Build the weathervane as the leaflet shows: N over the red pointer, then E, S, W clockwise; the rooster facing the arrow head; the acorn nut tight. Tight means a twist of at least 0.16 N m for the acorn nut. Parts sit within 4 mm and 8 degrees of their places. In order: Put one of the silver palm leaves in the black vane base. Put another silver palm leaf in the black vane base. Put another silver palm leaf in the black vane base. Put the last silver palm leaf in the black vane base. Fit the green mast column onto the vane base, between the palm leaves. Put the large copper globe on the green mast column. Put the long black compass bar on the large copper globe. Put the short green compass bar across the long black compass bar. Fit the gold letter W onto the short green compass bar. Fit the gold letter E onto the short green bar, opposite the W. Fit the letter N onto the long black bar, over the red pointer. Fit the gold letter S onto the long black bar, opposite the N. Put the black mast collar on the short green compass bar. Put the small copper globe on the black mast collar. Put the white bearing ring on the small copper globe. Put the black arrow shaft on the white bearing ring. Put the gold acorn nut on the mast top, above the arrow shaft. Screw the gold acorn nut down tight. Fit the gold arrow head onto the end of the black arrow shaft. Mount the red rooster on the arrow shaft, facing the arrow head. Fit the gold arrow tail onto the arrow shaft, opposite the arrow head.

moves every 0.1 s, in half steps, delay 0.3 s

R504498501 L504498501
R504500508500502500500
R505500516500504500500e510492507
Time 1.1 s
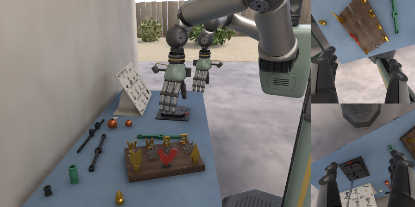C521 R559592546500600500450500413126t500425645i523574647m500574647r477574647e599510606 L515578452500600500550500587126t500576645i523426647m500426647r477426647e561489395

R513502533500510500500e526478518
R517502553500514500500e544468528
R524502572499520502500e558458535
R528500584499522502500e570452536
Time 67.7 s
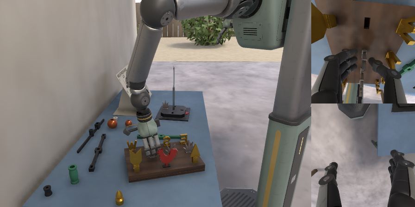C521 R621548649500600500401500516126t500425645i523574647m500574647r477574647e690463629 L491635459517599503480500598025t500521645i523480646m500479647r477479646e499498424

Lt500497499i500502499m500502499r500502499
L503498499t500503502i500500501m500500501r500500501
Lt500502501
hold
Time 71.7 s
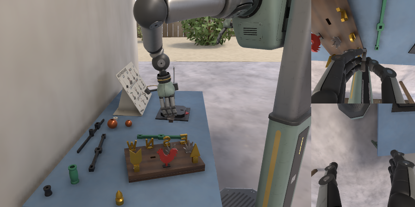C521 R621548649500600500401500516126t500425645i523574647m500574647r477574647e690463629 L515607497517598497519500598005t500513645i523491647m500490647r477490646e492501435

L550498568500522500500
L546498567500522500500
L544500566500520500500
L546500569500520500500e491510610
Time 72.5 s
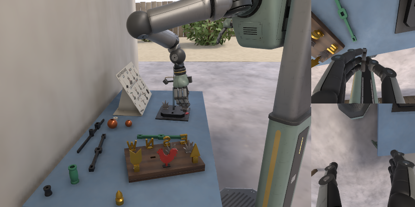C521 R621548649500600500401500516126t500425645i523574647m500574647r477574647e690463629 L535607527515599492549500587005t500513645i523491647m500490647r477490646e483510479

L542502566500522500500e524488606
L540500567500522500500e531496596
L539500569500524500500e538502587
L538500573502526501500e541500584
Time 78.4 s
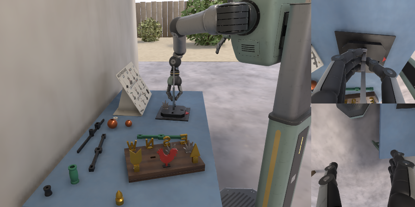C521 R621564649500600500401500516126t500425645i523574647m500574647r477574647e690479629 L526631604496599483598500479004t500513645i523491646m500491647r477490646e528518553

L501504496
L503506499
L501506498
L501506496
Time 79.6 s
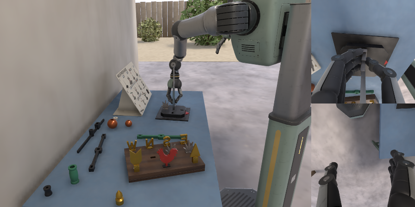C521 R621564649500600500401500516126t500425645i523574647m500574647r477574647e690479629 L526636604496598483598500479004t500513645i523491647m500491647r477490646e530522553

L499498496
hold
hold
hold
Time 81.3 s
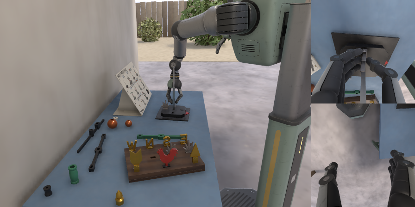C521 R621565649500600500401500516126t500425645i523574647m500574647r477574647e690479629 L526636604496599483598500479013t500517645i523487647m500487647r477486646e530522553

Lt500499500
hold
hold
L500490500
L501478503i500499500r500499500
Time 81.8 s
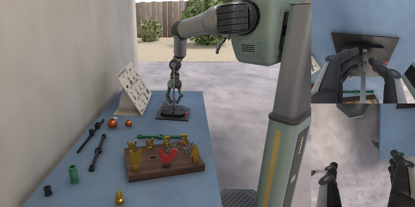C521 R621565649500600500401500516126t500425645i523574647m500574647r477574647e690479629 L526636604496599483598500479024t500522645i523480647m500480647r477481646e530522553

L502460507
L503444511t500501500m500499500r500499500
L506430514r500499500
L514424515500498500500
L535432509500492500500
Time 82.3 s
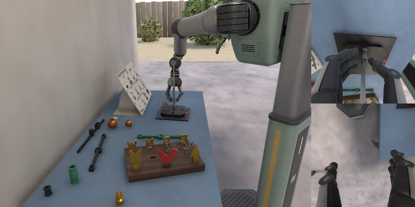C521 R621565649500600500401500516126t500425645i523574647m500574647r477574647e690479629 L526630606496599483598500479024t500522645i523480647m500480647r477480646e530517554

L559450497498486499500
L575470488498484499500
L581484481500482500500
L577490474500476500500
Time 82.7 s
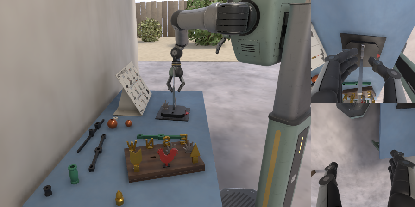C521 R621565649500600500401500516126t500425645i523574647m500574647r477574647e690479629 L532615609497599483599500483026t500523645i523479647m500479647r477479646e530508555

L571490466500472500500
L557490453501470498500e474494488
Re496500501 L541492443501468498500e464490481
L523494440500466500500
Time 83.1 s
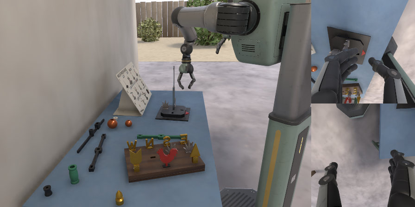C521 R621565649500600500401500516126t500425645i523574647m500574647r477574647e690479629 L549612605499598483600501499026t500523645i523479647m500479647r477479646e529506554

L510496434498466499500
L504492434499466497500
L501496429499466497500e445500460
L497494428500466500500e454484460
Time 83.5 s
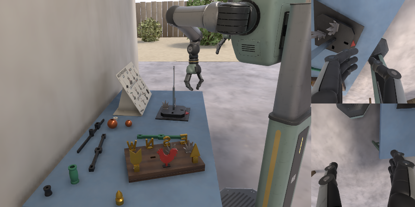C521 R621565649500600500401500516126t500425645i523574647m500574647r477574647e690479629 L557610593503599484597501524026t500523645i523479647m500479647r477479646e519505548

L496494425500466500500
L493496420498466499500
L488496419498466499500
L482496417500468500500
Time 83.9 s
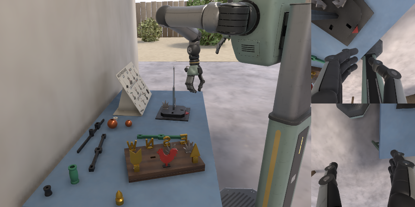C521 R621564649500600500401500516126t500425645i523574647m500574647r477574647e690479629 L557609578508599485588500548026t500523645i523479647m500479647r477479646e507504538

L479496418500470500500
L477498418500470500500
L475500419500472500500
L469500417498474499500
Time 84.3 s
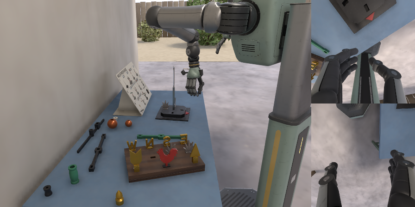C521 R621565649500600500401500516126t500425645i523574647m500574647r477574647e690479629 L554609561512599488573500568026t500523645i523479647m500479647r477479646e495506523

L467500418498476499500
L464500420500476500500e468498406
L462500421500478500500e471504397
L460500419500478500500
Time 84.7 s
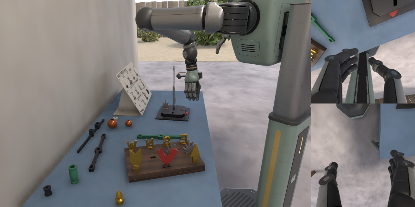C521 R621565649500600500401500516126t500425645i523574647m500574647r477574647e690479629 L548609544514599490557500582026t500523645i523479647m500479647r477479646e486507505

L462500419500478500500
L466500420500478500500
L467502417498478499500
L467502417498478499500
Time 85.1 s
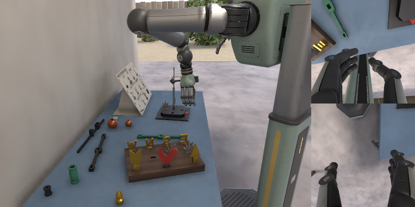C521 R621565649500600500401500516126t500425645i523574647m500574647r477574647e690480628 L540609526516599493542500591026t500523645i523479647m500479647r477479646e481508480

L466500420500478500500e527500372
L465500424499478502500
L464500426499478502500
L465500424500478500500
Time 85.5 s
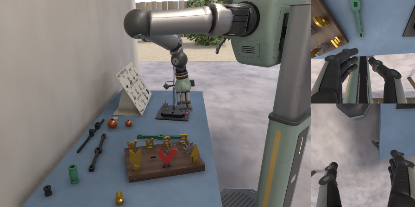C521 R621564649500600500401500516126t500425645i523574647m500574647r477574647e690479629 L532609509517598496526500597026t500523645i523479647m500479647r477479646e485509451

L465500424500478500500
L465502422500478500500
L468502421500478500500
L468502421497478501500e573492426
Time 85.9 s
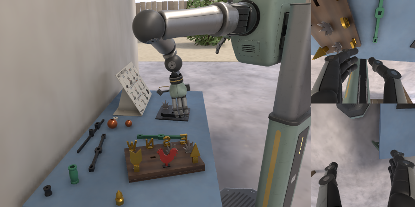C521 R621564649500600500401500517126t500425645i523574647m500574647r477574647e690479629 L524609492518598499509499600026t500523645i523479647m500479647r477479646e499511424

L467504425497478501500e563478444
L468516429500480500500e552478460
L468532436500482500500
L480556456499488502500
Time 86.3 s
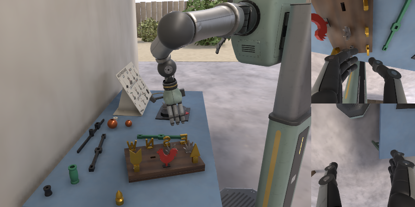C521 R621564649500600500401500517126t500425645i523574647m500574647r477574647e690479629 L517610475518598502492500600026t500523645i523479647m500479647r477479646e516510407

L492572479499494502500
L497574495
L497562501
L500542500
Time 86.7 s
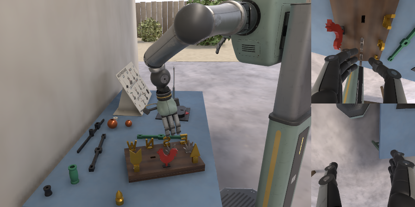C521 R621564649500600500401500517126t500425645i523574647m500574647r477574647e690479629 L511620464517598504481500598026t500523645i523479647m500479647r477479646e519508405

L503526497
L505510497
hold
hold
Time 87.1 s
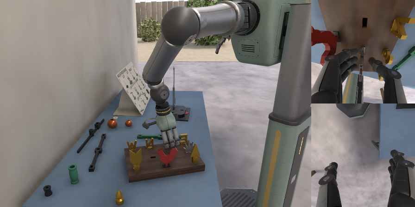C521 R621564649500600500401500516126t500425645i523574647m500574647r477574647e690479629 L510632464517598503480500598026t500523645i523479647m500479647r477479646e513509410

hold
hold
hold
L502500501
L503500503
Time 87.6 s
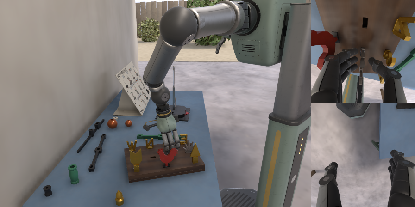C521 R621564649500600500401500516126t500425645i523574647m500574647r477574647e690479629 L510633464517598504480500598026t500523645i523479647m500479647r477479646e513510410

hold
hold
L503502499
L503504497t500498500i500502500m500502500r500501500
L502508494i500501500
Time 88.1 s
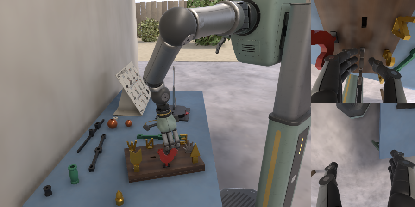C521 R621564649500600500401500516126t500425645i523574647m500574647r477574647e690479629 L511633464517598504480500598026t500523645i523479647m500479647r477479646e512510410

L500510494t500494498i500503499m500503499r500503499e486494510
L500508494t500499500i500501500m500501500r500499500e488494511
L501506496t500496499i500502500m500502500r500502500e494500505
L503502499t500501501i500500501m500500501r500500501
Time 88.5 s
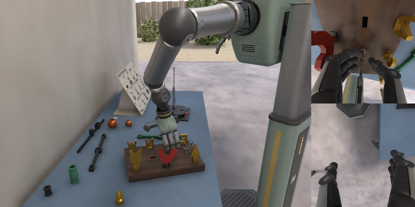C521 R621564649500600500401500516126t500425645i523574647m500574647r477574647e690479629 L511634463517598503480500598023t500521645i523480647m500481647r477480646e511509411

Lr500501500
hold
hold
Lt500498500i500503499m500503499r500501500
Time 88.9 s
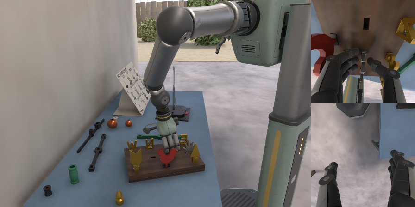C521 R621564649500600500401500516126t500425645i523574647m500574647r477574647e690479629 L511636463517598503480500598020t500519644i523482647m500482647r477481647e510509411

Lt500495500i500506499m500506499r500504500
Lt500495500i500506500
Lt500495500i500505500m500505500r500504500
Lt500495500i500505500m500504500r500504500
Lt500495500i500505500m500504500r500504500
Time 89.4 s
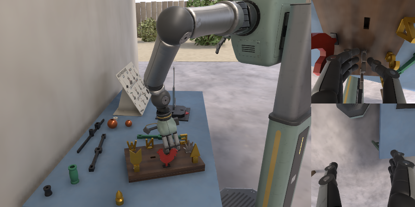C521 R621564649500600500401500516126t500425645i523574647m500574647r477574647e690479629 L511636463517598504480500598015t500517645i523485646m500485646r477483646e510509411

Lt500499500i500505500m500505500r500504500
Li500501500m500499500r500505500
Lt500495498i500502499m500501499r500501499
Lt500488495i500504498m500504498r500503498
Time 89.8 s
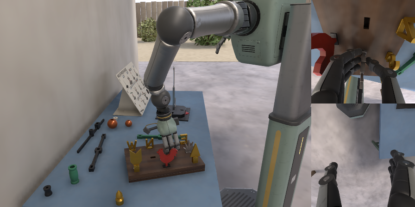C521 R621564649500600500401500516126t500425645i523574647m500574647r477574647e690479629 L511636463517598504480500598007t500514646i523489647m500489647r477487647e510509411

Lt500483492i500508496m500508497r500505497
Lt500483492i500509496m500509497r500507497
hold
Lr500508497
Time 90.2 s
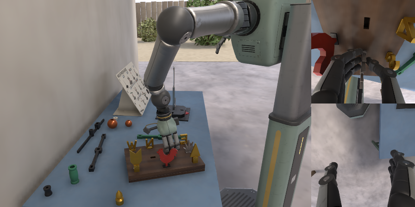C521 R621564649500600500401500516126t500425645i523574647m500574647r477574647e690479629 L511636463517598504480500598006t500513645i523490647m500489646r477488646e510509411

Lt500485493
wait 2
L501490498
L501480498
L503462499
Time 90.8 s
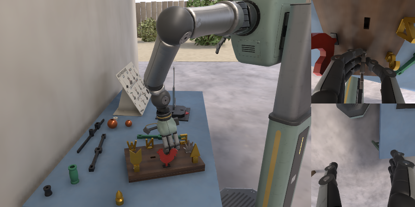C521 R621564649500600500401500516126t500425645i523574647m500574647r477574647e690479629 L511636463517598503480500598005t500512645i523490647m500489647r477488646e510509411

L503444499
L503430499
L502424501e537490474
L500422506e531494480
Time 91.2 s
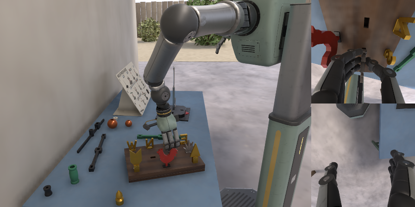C521 R621564649500600500401500516126t500425645i523574647m500574647r477574647e690479629 L511628463517598504480500598005t500512645i523490647m500489647r477488646e515507407

L500426515500496500500e521496488
L503448539498488499500e490504505
L504468562498480499500i500505498m500512495r500505498
L504486575501476498500
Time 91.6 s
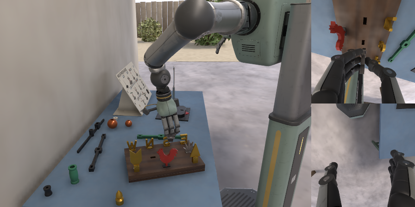C521 R621564649500600500401500517126t500425645i523574647m500574647r477574647e690478629 L511611464517599504479500598005t500511644i523493646m500488647r477490646e523505402

L503496578501476498500t500492497i500499500m500511495r500502499
L506504575500476500500
L506504575502474501500
L508502576500474500500i500501500
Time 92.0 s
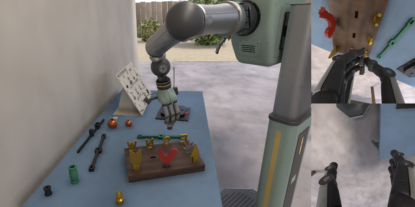C521 R621564649500600500401500516126t500425645i523574647m500574647r477574647e690479629 L511607480517598506463501593005t500510644i523494645m500488647r477490645e512507410

L508500576500476500500
L507500580502476501500
L505500577502474501500
L507500578500474500500
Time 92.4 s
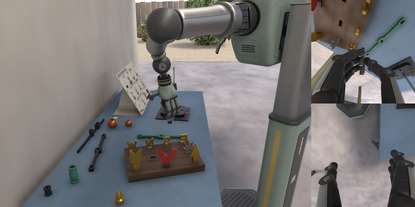C521 R621564649500600500401500516126t500425645i523574647m500574647r477574647e690479629 L512608497515599509446501584005t500510644i523494645m500487647r477490645e500510422

L508500576500474500500e456506581
L508500576500474500500e462504580
L506498575502476501500e469506578
L510502576502476501500e473510582
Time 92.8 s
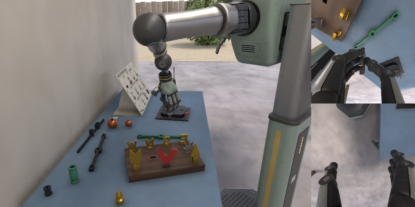C521 R621564649500600500401500516126t500425645i523574647m500574647r477574647e690479629 L513609514513598512431501572005t500510644i523494645m500487647r477490645e490513438

L509504580502476501500i500499500m500512494
L509504580500476500500
L509506578500476500500
L509510578500478500500
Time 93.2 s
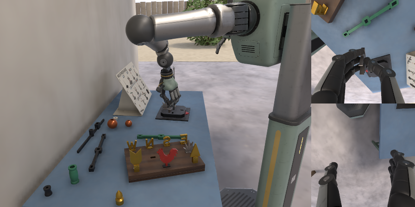C521 R621564649500600500401500516126t500425645i523574647m500574647r477574647e690479629 L515609532510598514418500558005t500510644i523494645m500487647r477490645e484514456

L510514576502478501500
L513516573502478501500i500501500m500513494
L514518571502480501500t500490495m500514494r500503499
L514522571500480500500t500491496r500502499
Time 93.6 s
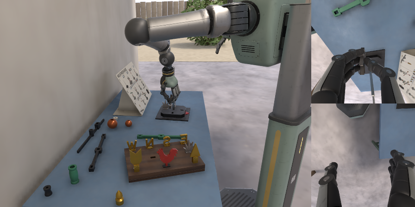C521 R621565649500600500401500516126t500425645i523574647m500574647r477574647e690479629 L516612549508598515410500543005t500510644i523493645m500487647r477490645e482518475

L515524567500482500500i500500501
L515528565502484501500t500490496i500501500r500503499
L515536561502484501500t500489495m500515494r500504499
L512542543t500488494i500502499m500516493
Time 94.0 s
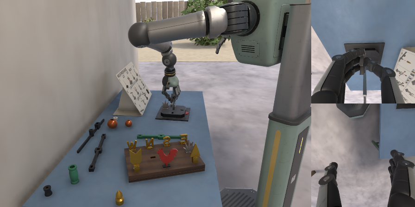C521 R621564649500600500401500516126t500425645i523574647m500574647r477574647e690479629 L519617566505599516404501529005t500510644i523494646m500487647r477490645e484522492

L510546522500496500500e517522534
L504538508r500504498
L501522503
L501510498t500490496i500501500m500515494r500503499
